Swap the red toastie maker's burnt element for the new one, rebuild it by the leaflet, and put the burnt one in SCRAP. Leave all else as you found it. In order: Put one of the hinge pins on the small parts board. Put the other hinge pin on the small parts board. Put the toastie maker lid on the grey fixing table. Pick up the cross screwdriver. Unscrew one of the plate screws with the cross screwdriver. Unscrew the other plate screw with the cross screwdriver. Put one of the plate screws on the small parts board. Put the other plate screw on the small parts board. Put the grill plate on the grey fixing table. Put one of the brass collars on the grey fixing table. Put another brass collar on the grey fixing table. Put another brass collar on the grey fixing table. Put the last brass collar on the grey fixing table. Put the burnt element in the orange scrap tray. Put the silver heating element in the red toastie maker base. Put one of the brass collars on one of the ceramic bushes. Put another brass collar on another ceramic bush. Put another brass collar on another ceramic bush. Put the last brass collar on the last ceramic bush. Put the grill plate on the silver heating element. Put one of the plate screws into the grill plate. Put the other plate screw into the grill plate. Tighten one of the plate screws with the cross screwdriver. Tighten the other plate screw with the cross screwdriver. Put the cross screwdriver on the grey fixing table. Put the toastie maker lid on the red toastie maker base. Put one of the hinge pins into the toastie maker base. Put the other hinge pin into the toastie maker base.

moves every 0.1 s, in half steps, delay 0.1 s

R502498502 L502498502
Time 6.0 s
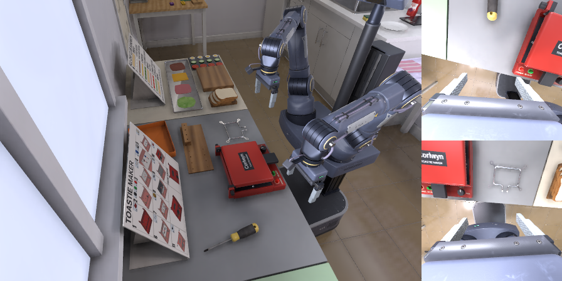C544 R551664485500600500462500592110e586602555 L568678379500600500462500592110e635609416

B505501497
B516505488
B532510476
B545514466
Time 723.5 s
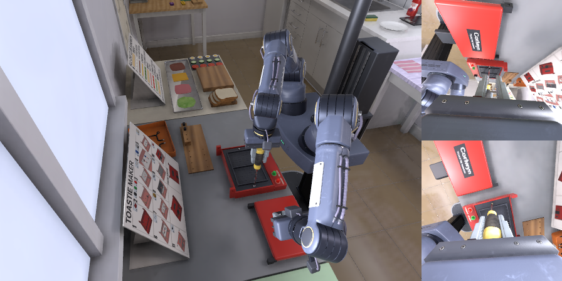C544 R535671401500600498400500498029e553599477 L544673349485571569402500479018e573601378

R502502502500518500500
R502502502500518500500
R501502504498518500500
R501502504498516500500
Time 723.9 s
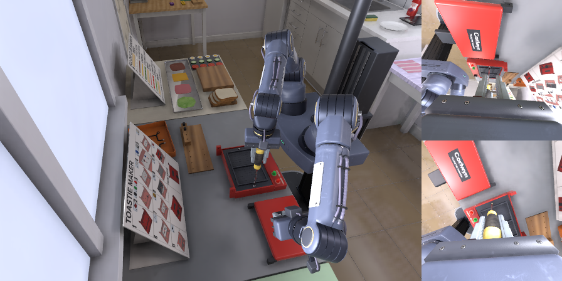C544 R535671401500600498401500511029e554599477 L544673349485571569402500479018e573601378

R502502502500516500500
R502502502500518500500
R502502502500518500500
R502502502500518500500
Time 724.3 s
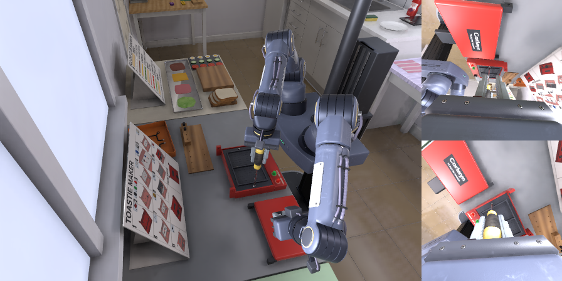C544 R535671401500600498403501523029e555599477 L544673349485571569402500479018e573601378

R502502502500518500500
R502502502500518500500
R502498502500494500500
hold
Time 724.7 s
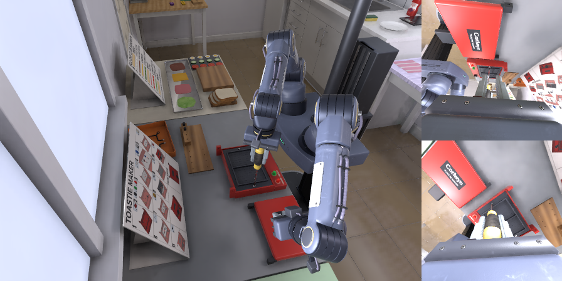C544 R535671401500600498404501530029e555599476 L544673349485571569402500479018e573601378

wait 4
R502502502
R502504502
R502506502
hold
R502504502
hold
hold
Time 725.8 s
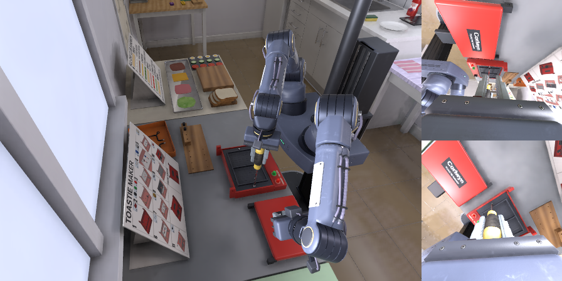C544 R535671401500600498403500526029e555599476 L544673349485571569402500479018e573601378

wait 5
R502506502
hold
hold
R502508502500506500500
R502508502500520500500
R501508504498532500500
R501508504498538500500
R502508502500536500500
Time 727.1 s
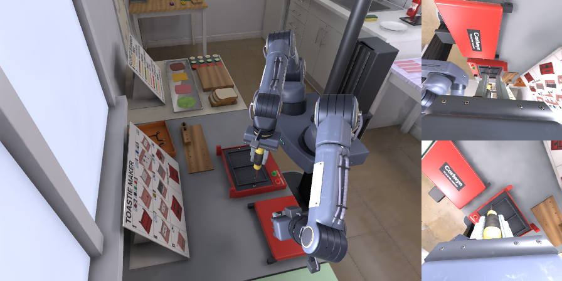C544 R535671401500600498409501540029e556598476 L544673349485571569402500479018e573601378

R502508502500536500500
R502508502500538500500
R502506502500538500500
R501506504500536500500
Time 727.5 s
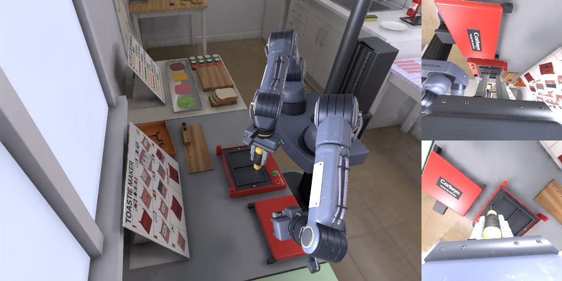C544 R535671401500600498422501563029e558598476 L544673349485571569402500479018e573601378

R501508504500536500500
R501508504500538500500
R501508504500538500500
R501508504500538500500
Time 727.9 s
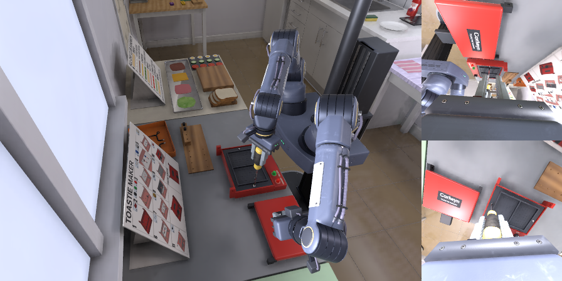C544 R535671401499600498440501580029e559598475 L544673349485571569402500479018e573601378

R501508504500536500500
R502508500502536500500
R502508500502538500500
R501508504500536500500
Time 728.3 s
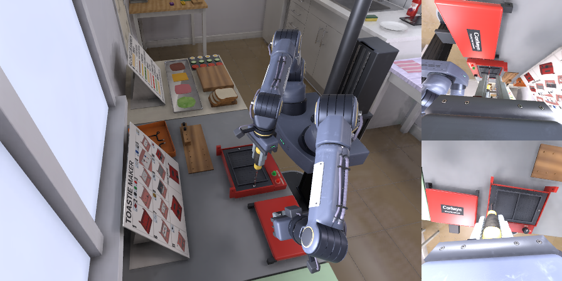C544 R535671400499600499462500593029e561598474 L544673349485571569402500479018e573601378

R501508504500538500500
R501506504500538500500
R501508504500538500500
R501508504500536500500
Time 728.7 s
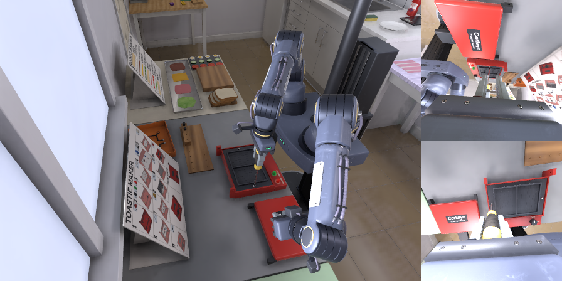C544 R535671401499600499488501599029e563598474 L544673349485571569402500479018e573601378

R503508505500536502500
R502508500502536500500
R501508504500536500500
R501508504500536500500
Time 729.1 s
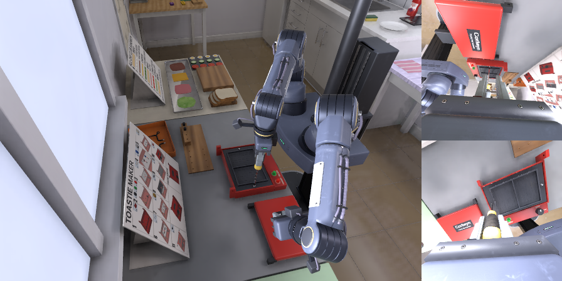C544 R535671400499600500513500599029e564598473 L544673349485571569402500479018e573601378

R501508504500538500500
R502508500502538500500
R501508504500536500500
R501508504500536500500
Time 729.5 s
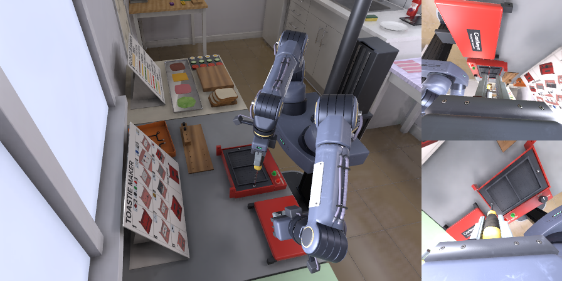C544 R535671400499600500538500592029e566598472 L544673349485571569402500479018e573601378

R501508504500536500500
R502506500502538500500
R501508504500538500500
R501508504500538500500
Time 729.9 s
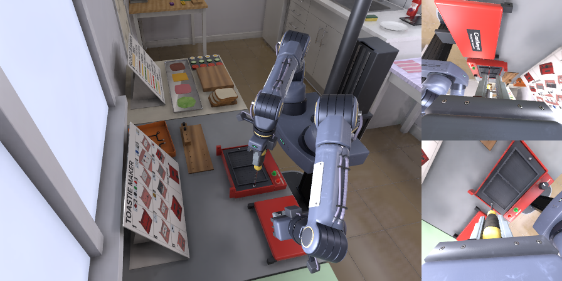C544 R535671400499600501560500580029e567599471 L544673349485571569402500479018e573601378

R503508505500536502500
R502506500502536500500
R501508504500538500500
R501508504500538500500
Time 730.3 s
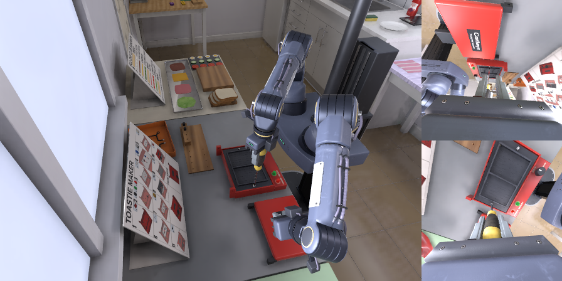C544 R535671400499600501578500562029e568599470 L544673349485571569402500479018e573601378

R501508504500538500500
R502508500502536500500
R501508504500536500500
R501508504500536500500
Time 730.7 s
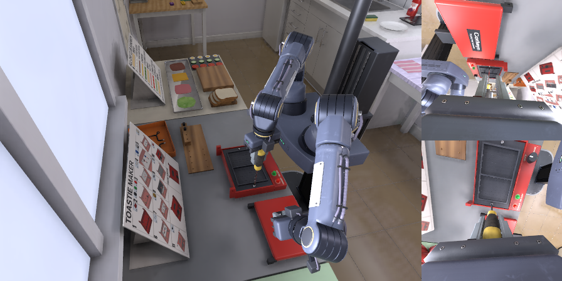C544 R535671401500600501592500540029e570599470 L544673349485571569402500479018e573601378

R501508504500538500500
R502508500502536500500
R504508501502536502500
R503502505500528502500
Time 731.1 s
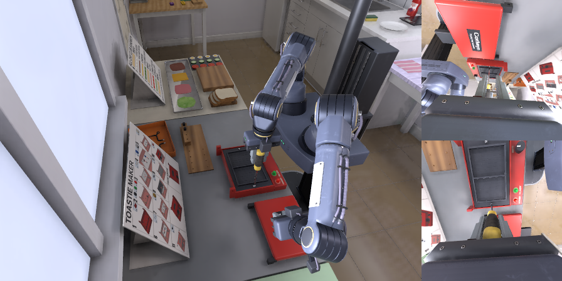C544 R535671401500600502599500516029e571600469 L544673349485571569402500479018e573601378

R501496504500510500500
R501494504500496500500
R501496504500490500500
R501496504
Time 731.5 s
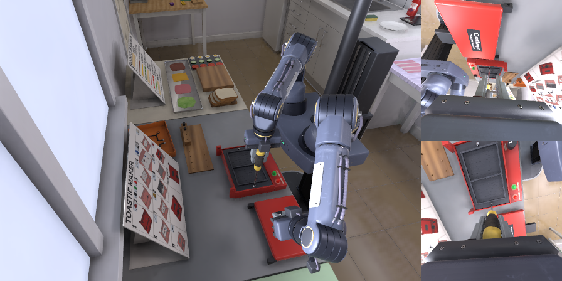C544 R535671401500600501600500510029e571599469 L544673349485571569402500479018e573601378

R502494502500496500500
R502492502
hold
R502494502
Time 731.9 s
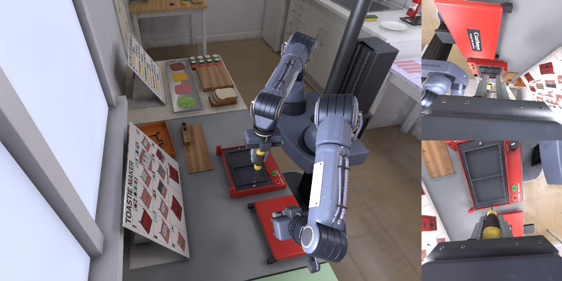C544 R535670401500600502599500513029e571599469 L544673349485571569402500479018e573601379

hold
hold
hold
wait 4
R500498502500480500500
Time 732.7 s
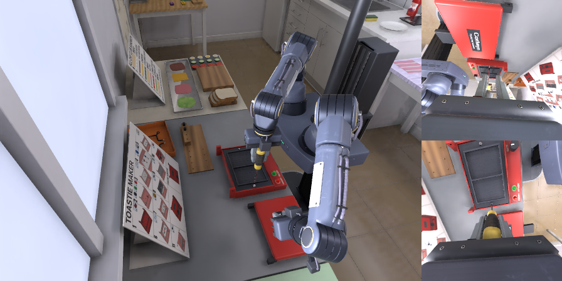C544 R535670401500600501599500513029e571599469 L544673349485571569402500479018e573601378

R500498502500444500500
R500498502500416500500
R502498502500406500500
R504498503500404500500
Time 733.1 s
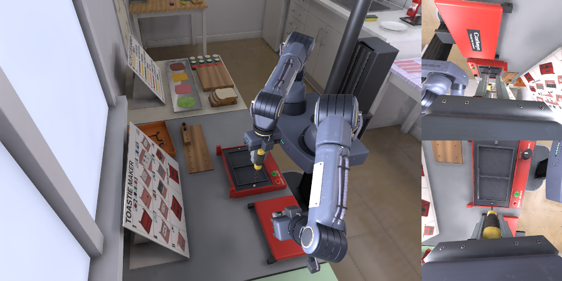C544 R535670400499600501586500551029e568599470 L544673349485571569402500479018e573601378

R504498503500402500500
R504498503500404500500
R504498503500404500500
R502498502500404500500
